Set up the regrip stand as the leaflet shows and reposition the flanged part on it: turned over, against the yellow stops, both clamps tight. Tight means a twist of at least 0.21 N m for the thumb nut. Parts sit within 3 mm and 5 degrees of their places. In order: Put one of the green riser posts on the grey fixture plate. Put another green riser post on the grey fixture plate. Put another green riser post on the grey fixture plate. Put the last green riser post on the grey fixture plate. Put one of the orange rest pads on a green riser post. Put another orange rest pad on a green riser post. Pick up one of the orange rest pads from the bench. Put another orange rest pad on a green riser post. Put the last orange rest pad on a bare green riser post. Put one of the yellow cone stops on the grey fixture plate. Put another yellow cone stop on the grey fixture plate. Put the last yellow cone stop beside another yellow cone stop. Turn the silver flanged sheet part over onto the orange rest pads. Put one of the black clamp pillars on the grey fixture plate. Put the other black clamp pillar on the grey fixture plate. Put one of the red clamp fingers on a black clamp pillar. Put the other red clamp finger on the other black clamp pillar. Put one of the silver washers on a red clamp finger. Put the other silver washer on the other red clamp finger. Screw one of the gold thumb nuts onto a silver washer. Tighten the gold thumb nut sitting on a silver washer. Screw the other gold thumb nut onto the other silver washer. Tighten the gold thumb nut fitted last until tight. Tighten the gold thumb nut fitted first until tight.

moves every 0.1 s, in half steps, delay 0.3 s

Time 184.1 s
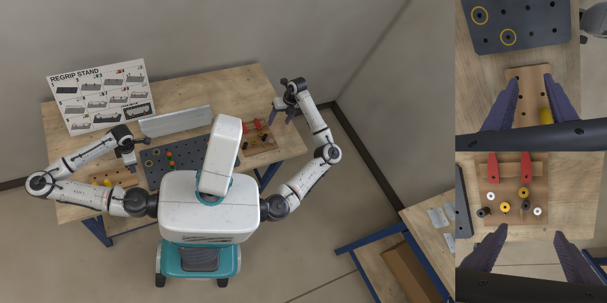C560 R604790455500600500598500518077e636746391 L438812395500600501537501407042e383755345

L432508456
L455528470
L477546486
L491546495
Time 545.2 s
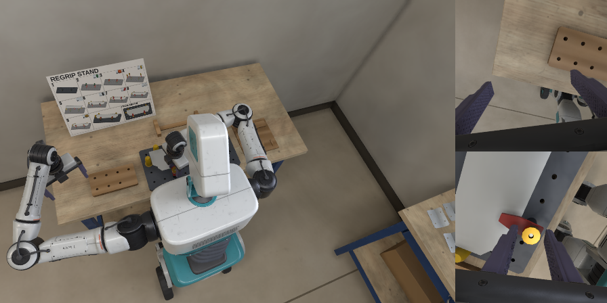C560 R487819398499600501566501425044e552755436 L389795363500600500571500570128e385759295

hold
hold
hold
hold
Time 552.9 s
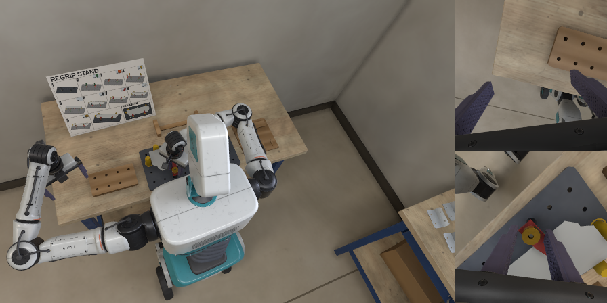C560 R488819398501600500413501549044e552755436 L389795363500600500571500570128e385759295

R500500500500438500500
R500500500500438500500
R500500500500440500500
R500500500500440500500
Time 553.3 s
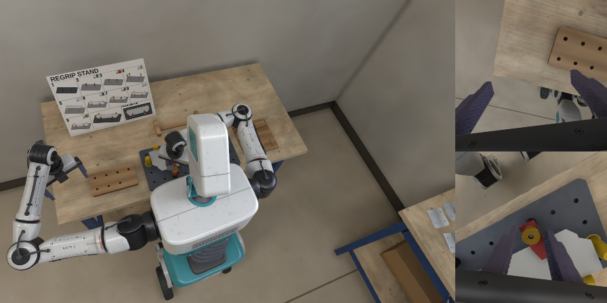C560 R488819398501600501402501521044e552755436 L389795363500600500571500570128e385759295

R500500500500438500500
R499500502500438500500
R501500503500440500500
R502500501500440500500
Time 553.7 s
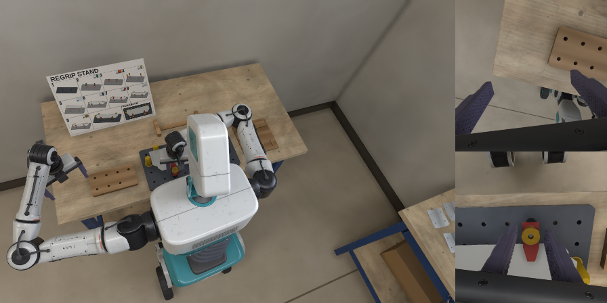C560 R487819398501600501403501475044e552755436 L389795363500600500571500570128e385759295

R501500498500438500500
R500500500500438500500
R500500500500440500500
R500500500500440500500
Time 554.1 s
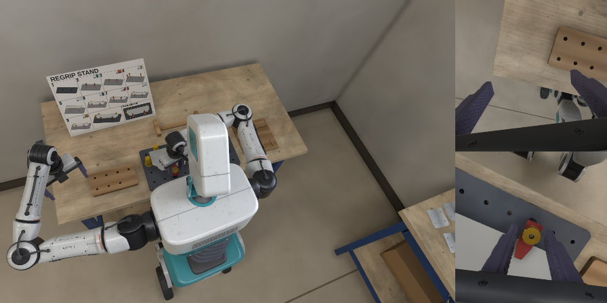C560 R488819399500600501425501434044e552756436 L389795363500600500571500570128e385759295

R500500500500440500500
R500500500500440500500
R500500500500438500500
R500500500500438500500
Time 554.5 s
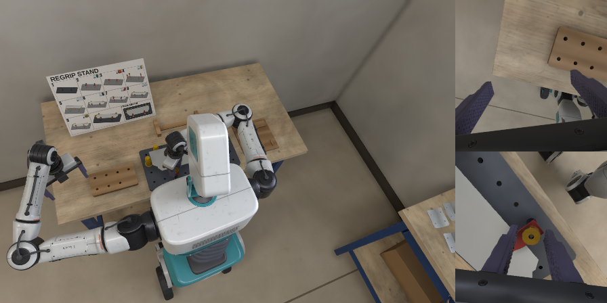C560 R487819398500600501463501407044e552756436 L389795363500600500571500570128e385759295

R500500500500440500500
R498500499500440500500
R498500499500438500500
R500500500500438500500
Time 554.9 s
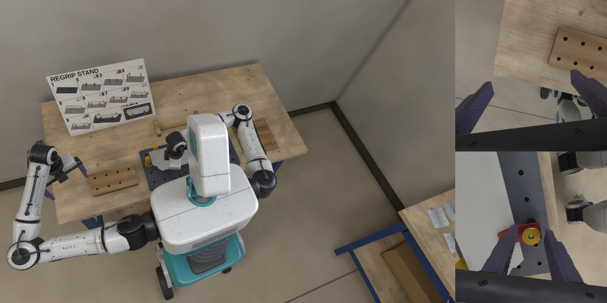C560 R487819398499600501508501400044e552756436 L389795363500600500571500570128e385759295

R500500500500440500500
R500500500500440500500
R500500500500438500500
R500500500500438500500
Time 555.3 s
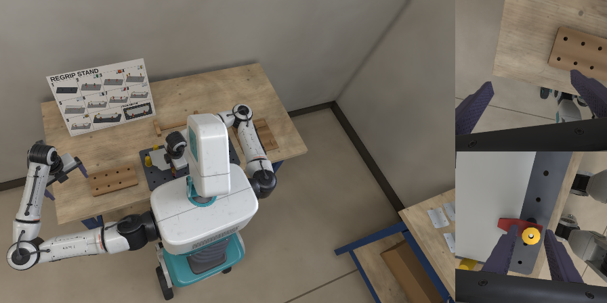C560 R487819398499600501552501415044e553756436 L389795363500600500571500570128e385759295

R500500500500454500500
R500500500500478500500
hold
hold
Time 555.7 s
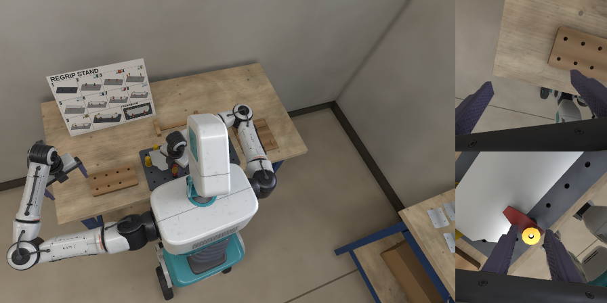C560 R487819398498600500584502446044e553756436 L389795363500600500571500570128e385759295

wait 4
R500500500500500500495
hold
hold
hold
R500500500500500500495
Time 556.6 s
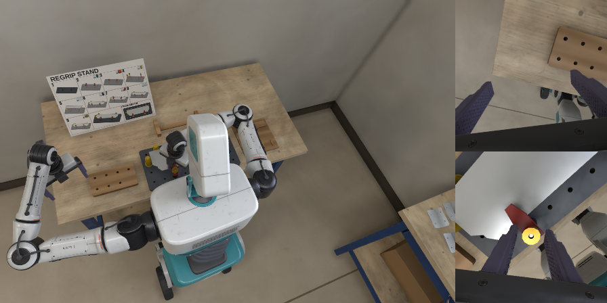C560 R487819398498600500587502451044e553757436 L389795363500600500571500570128e385759295

hold
R500500500500500500495
hold
R500500500500500500495
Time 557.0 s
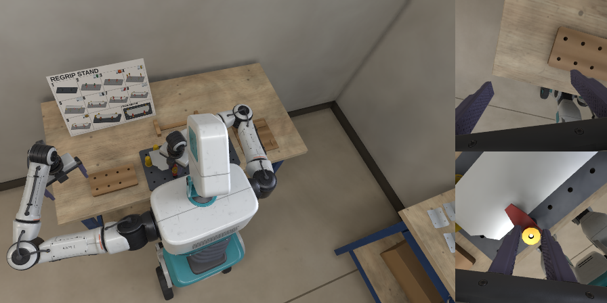C560 R487819398498600500587502451034e553757436 L389795363500600500571500570128e385759295

hold
R499500502500500500495
hold
hold
hold
R500500500
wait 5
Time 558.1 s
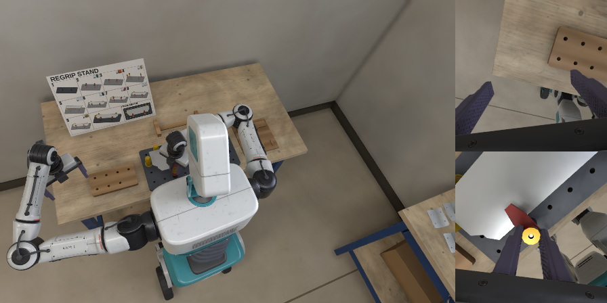C560 R487819398498600500587501451027e553757436 L389795363500600500571500570128e385759295

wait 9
R500500500500518500500
R500500500500550500500
R500500500500572500500
R500500500500578500500
R500500500500578500500
R500500500500578500500
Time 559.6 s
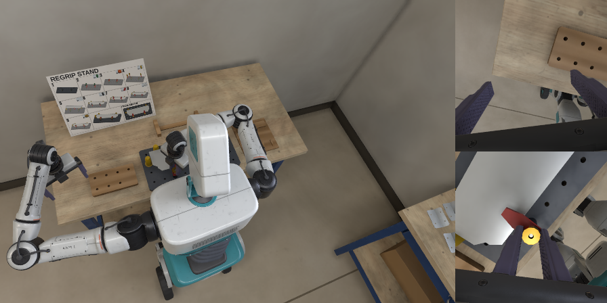C560 R487819398499600500572501431027e553757436 L389795363500600500571500570128e385759295

R500500500500580500500
R500500500500580500500
R500500500500578500500
R500500500500578500500
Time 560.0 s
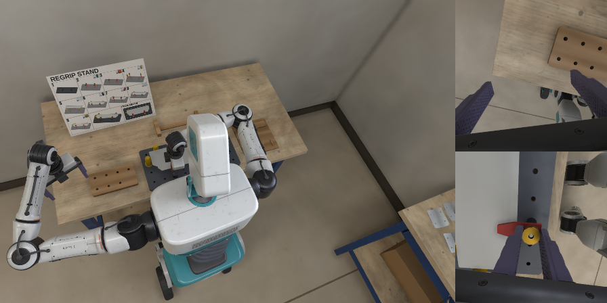C560 R487819398499600501521501402027e552756436 L389795363500600500571500570128e385759295

R500500500499580502500
R500500500499580502500
R500500500500578500500
R500500500500578500500
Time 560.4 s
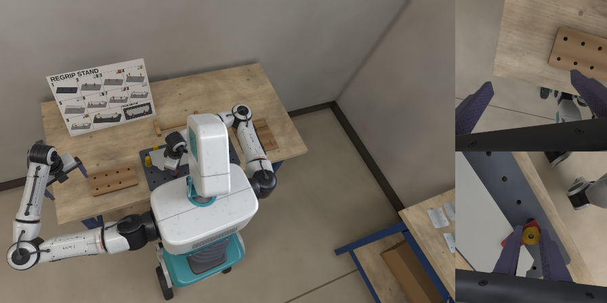C560 R487819398500600502463501407027e552757436 L389795363500600500571500570128e385759295

R500500500500580500500
R500500500500580500500
R500500500500578500500
R500500500500578500500
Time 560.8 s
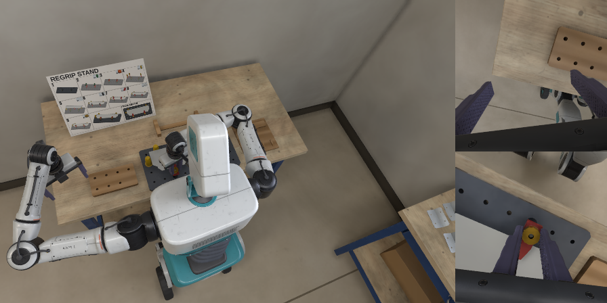C560 R487819398500600502417501445027e552757436 L389795363500600500571500570128e385759295

R500500500500580500500
R500500500500580500500
R500500500499578502500
R500500500499560502500
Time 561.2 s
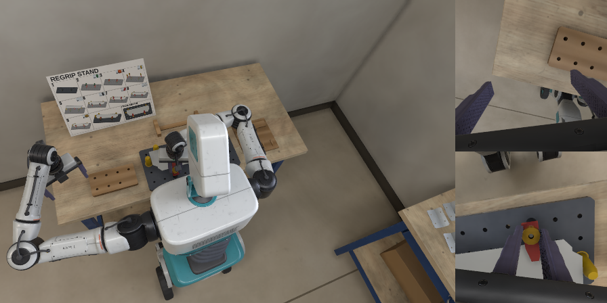C560 R488819398501600501400501501027e552757436 L389795363500600500571500570128e385759295

R500500500500530500500
hold
hold
R500500500500500500517
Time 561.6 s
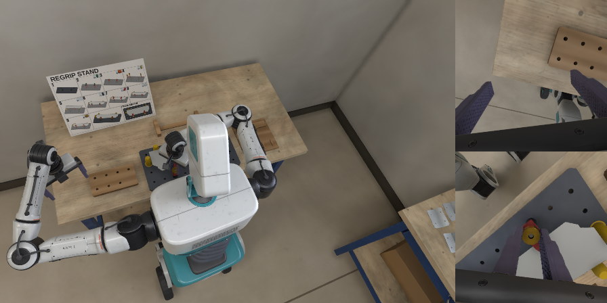C560 R488819398501600500413501548027e552757436 L389795363500600500571500570128e385759295

hold
hold
hold
hold
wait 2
